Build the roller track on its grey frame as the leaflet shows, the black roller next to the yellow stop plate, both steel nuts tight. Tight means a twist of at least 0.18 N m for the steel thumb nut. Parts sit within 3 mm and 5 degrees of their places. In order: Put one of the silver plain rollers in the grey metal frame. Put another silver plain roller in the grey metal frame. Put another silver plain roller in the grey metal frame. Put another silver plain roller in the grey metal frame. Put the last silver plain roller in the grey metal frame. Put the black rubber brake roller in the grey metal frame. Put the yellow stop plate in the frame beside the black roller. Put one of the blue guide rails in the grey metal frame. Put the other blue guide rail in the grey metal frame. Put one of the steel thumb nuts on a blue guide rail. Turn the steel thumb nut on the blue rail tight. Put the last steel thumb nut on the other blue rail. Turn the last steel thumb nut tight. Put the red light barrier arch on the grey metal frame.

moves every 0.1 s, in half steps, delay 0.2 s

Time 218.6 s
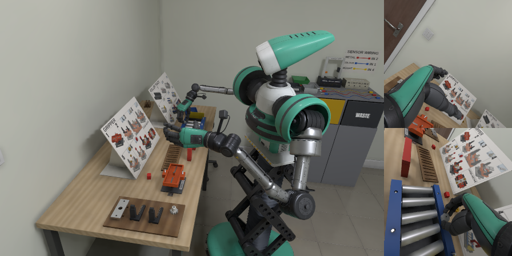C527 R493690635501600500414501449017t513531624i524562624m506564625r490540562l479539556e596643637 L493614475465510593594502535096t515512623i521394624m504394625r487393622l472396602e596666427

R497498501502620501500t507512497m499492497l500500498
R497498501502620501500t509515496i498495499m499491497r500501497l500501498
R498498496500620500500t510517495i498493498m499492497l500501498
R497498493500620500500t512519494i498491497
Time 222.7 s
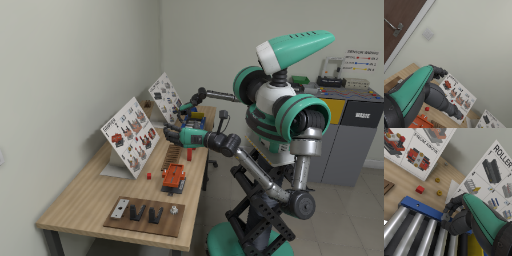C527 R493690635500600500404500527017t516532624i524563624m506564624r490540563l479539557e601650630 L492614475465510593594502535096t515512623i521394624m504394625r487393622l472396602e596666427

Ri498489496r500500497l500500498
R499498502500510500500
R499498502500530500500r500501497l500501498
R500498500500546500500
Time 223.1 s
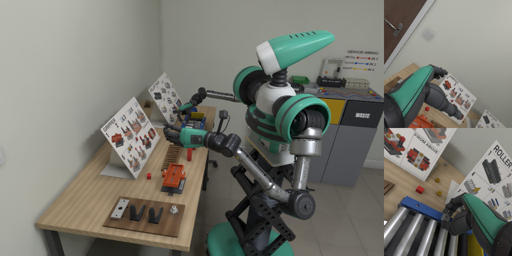C527 R493690635500600500404500529016t516531624i524562624m505563624r490540559l479540554e601650630 L492614475465510593594502535096t515512623i521394624m504394625r487393622l472396602e596666427

R500498500500552500500
R499498502500554500500r500501498l500501498e476522490
R499498502500554500500
R499498502501552498500t508525490i498490497m500486494
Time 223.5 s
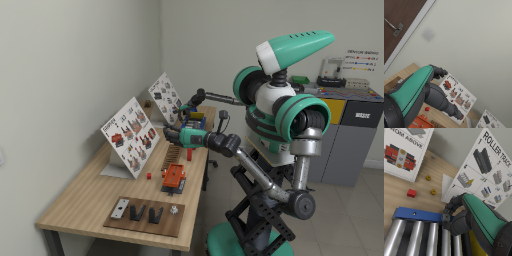C527 R493690635500600499419500558016t511532623i524561624m505564625r490541557l478541552e598655627 L492614475465510593594502535096t515512623i521394624m504394625r487393622l472396602e596666427

R501498503501552498500t510525490r499502499
R501498503501554498500t513525491
R502498501500554500500
R503498502501542498500
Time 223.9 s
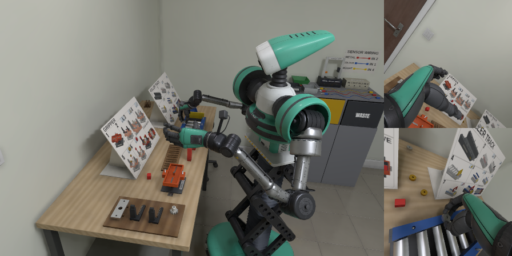C527 R492690635500600500444500583014t508533623i525560624m506564625r490543556l478542551e590660624 L492614475465510593594502535096t515512623i521394624m504394625r487393622l472396602e597666427

R503498502501524498500t515525490m500485493
hold
hold
Rt512519494i498493498m499488495
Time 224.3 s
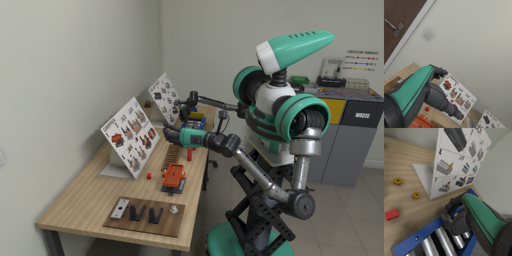C527 R492690635500600500460500592014t508533623i525560624m506565625r490543556l478542551e585662623 L492614475465510593594502535096t515512623i521394624m504394625r487393622l472396602e597666428

Rt504506498i499497499m499495498
Rt500499500i499500500m499500500
Rt500498500i500501500m500501500
Rt500498500i500502500m501502500
Rt501498500i500502500m501502500
Rt501494500i499505500m500505500r500499501l500499501
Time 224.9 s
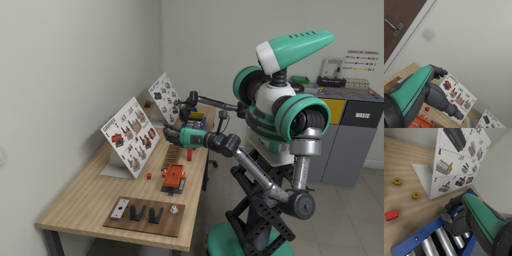C527 R492689635500600500461500592019t508530623i525562625m506566626r490543556l478542551e585662623 L492614475465510593594502535096t515512623i521394624m504394625r487393622l472396602e596666428

Rt504493501i500509500m500505500r500499502l500499504
Rt505494501i498508500m500503500r500498506l500499503
Rt505497501i499504500r500499504l501499505
R500500500500494500500r500499506l501499504e505494508
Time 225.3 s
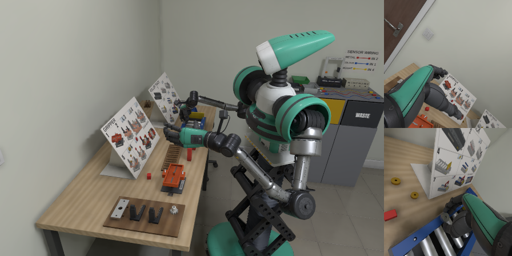C527 R493690635500600500461500592031t510524624i525569625m506571626r490542557l478540553e585662623 L492614475465510593594502535096t515512623i521394624m504394625r487393622l472396602e597666428

R500500500500466500500r500499505l501499504e531482514
R501500503500436500500t501500500
R502500501499418502500r500500502
R502498501499412502500r500500501l500500501
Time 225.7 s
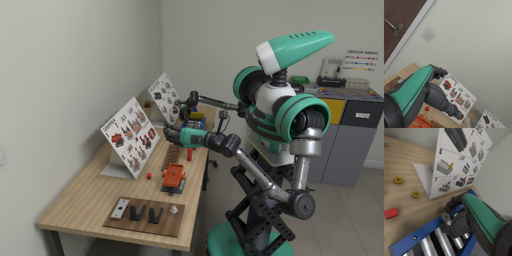C527 R493690635500600500448500586034t514522624i524572625m506571626r490540564l478539558e590659625 L492614475465510593594502535096t515512623i521394624m504394625r487393622l472396602e596666427

R502498501499412502500
R499498502499418502500
R499498502499446502500
hold
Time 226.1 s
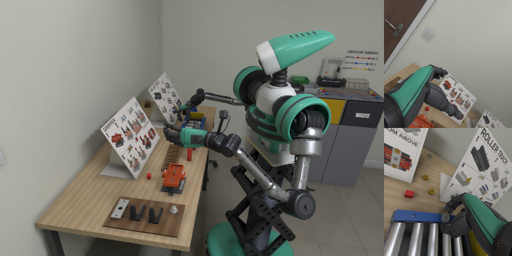C527 R493690635501600500410501543034t515523624i524572625m506571626r490540566l478539559e600651629 L493614475465510593594502535096t515512623i521394624m504394625r487393622l472396602e597666428

hold
hold
hold
R499500502t500502500i500499500m500497499
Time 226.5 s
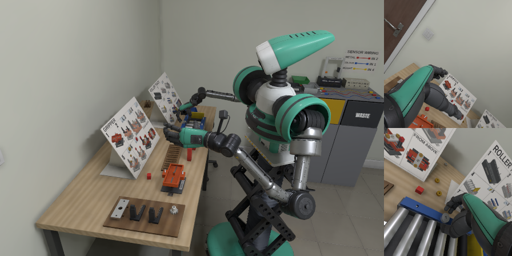C527 R493689635500600500404500527034t515523624i524572625m506571626r490540566l478539560e601650630 L492614475465510593594502535096t515512623i521394624m504394625r487393622l472396602e597666428

Rt500508500i500493500m500491499
R499500502500498500500t500511500i500489500m500488500
Rt500511500i500489500m500489500
Rt500498500m500496500
Rt501505498i499499499
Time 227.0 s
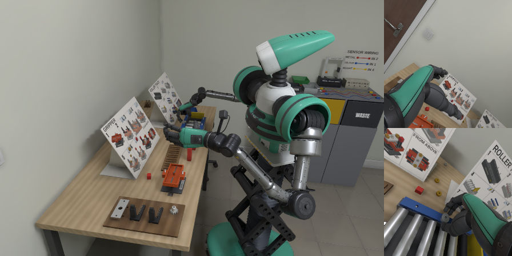C527 R493690636500600500404500527020t515528625i524564625m507562625r490540566l478539560e601650630 L492614475465510593594502535096t515512623i521394624m504394625r487393622l472396602e597666428

Rt502517494i498494497m499493496r500500498l501500498
Rt503528490i498490496m499489494r500500497
Rt503530489i498488496m499488494l501501497
Rt503528489r500500497
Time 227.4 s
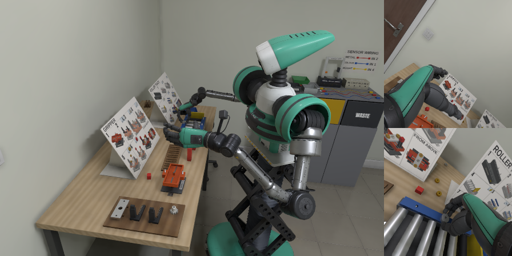C527 R493690636500600500404500526017t515529624i524562625m506561625r490540565l479539559e601650630 L492614475465510593594502535096t515512623i521394624m504394625r487393622l472396602e597666428

Rr500500497l501501498
Rl500500498
Rt504527490i498487496r500500497l500500498
hold
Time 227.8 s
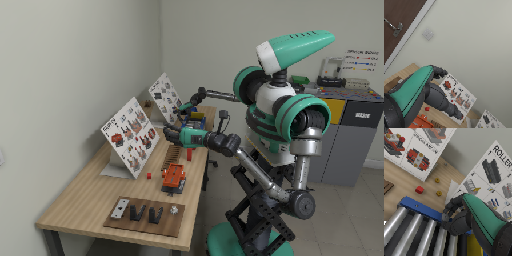C527 R493690636500600500404500526016t514531624i524562625m506561625r490540561l479540555e601650630 L492614475465510593594502535096t515512623i521394624m504394625r487393622l472396602e597666428

R500500500500512500500r500501497l500501498
R500500500500530500500e494512494
R500500500500546500500
R500500500500552500500m500487494r500501498l500501498
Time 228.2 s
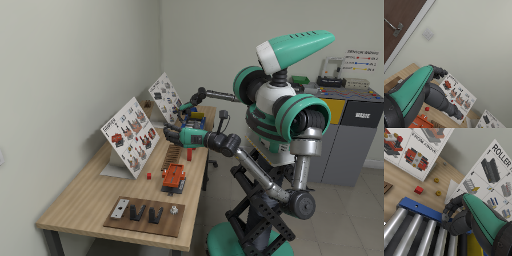C527 R493690636500600499406500535016t513530624i524562625m506561625r490541558l478541553e600651629 L492614475465510593594502535096t515512623i521394624m504394625r487393622l472396602e596666427

R499500502501554498500
R499500502501552498500t510527490m499485493r500501499
R499500502501552498500
R502500501500552500500t514527490i497491496r499501500e463518492
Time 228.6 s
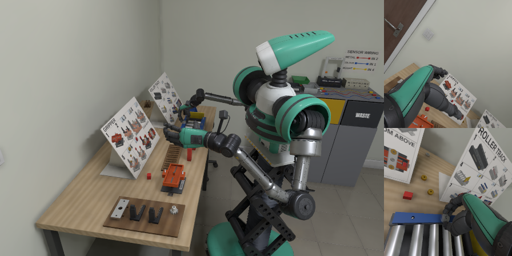C527 R492690635500600500424500565015t507531623i524560625m507563625r490542556l478542551e596656627 L492614475465510593594502535096t515512623i521394624m504394625r487393622l472396602e596666427

R500500500500554500500
R500500500501554498500t517526490i497490496
R500502500501542498500
R499508497500522500500t506520493i499492498m499488495
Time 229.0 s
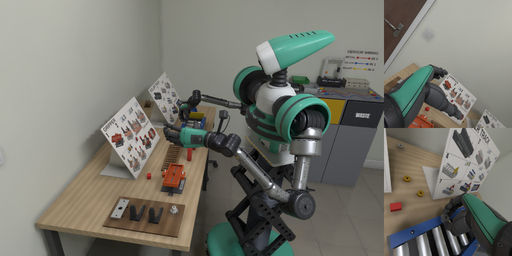C527 R493689636500600500452500588006t511538622i523558623m506559624r489543556l478542551e588660625 L493614475465510593594502535096t515512623i521394624m504394625r487393622l472396602e596666427

R499508497t506521492i499492498m499487495
hold
hold
Rt507520492m500489494
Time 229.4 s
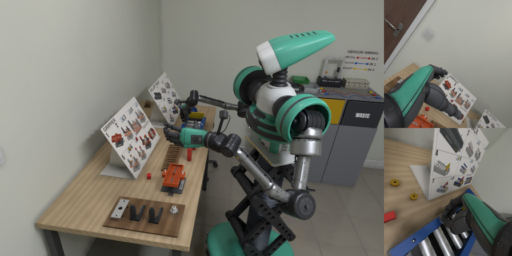C527 R493688636499600501462499592005t511538622i523556624m505558625r489543556l478542551e586661624 L493614475465510593594502535096t515512623i521394624m504394625r487393622l472396602e597666428

Rt506512496i499498499m500494497r500500502l500499501
Rt505497500i500508501m501505499r500499504l501499502
Rt505486502i501514502m501512501r500499506l501498507
Rt505483502i501515502m501513501
Rt505481503i500513501
Rt505481503i500504500m500503500r500500502l500499502
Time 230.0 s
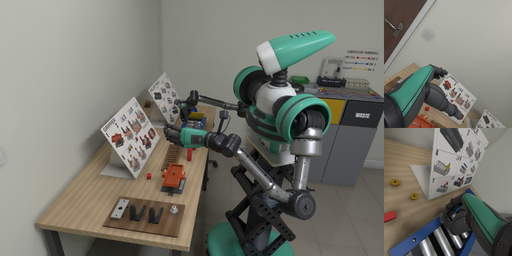C527 R493688636499600501462499592019t512535622i524568625m506568625r490541562l479540557e585661624 L493614475465510593594502535096t515512623i521394624m504394625r487393622l472396602e596666427

Rr500500502l500500502
R500500500500494500500t500501500i500498500
R502498501500466500500t499505500r500500502l501500501
R502500501498436499500r500499501
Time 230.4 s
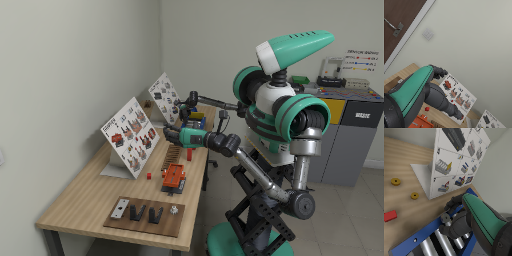C527 R492690636500600500460500592040t517517625i524572625m506572625r490541564l478539559e586661624 L492614475465510593594502535096t515512623i521394624m504394625r487393622l472396602e596666427

R502500501498416499500t499503500e564460522
R500498500499412502500r500499501
R500498500501412503500
R500498500501418503500
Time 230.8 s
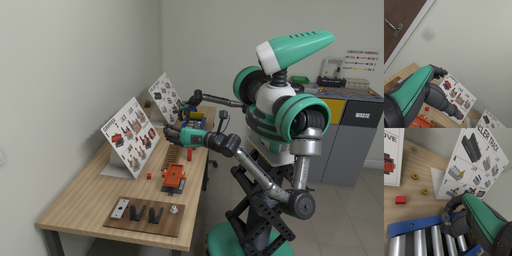C527 R493690636501600500421501562034t515522625i524571625m506572625r490541566l479539560e596655628 L492614475465510593594502535096t515512623i521394624m504394625r487393622l472396602e596666427

R499498502499444502500
R499498502499476502500
hold
hold
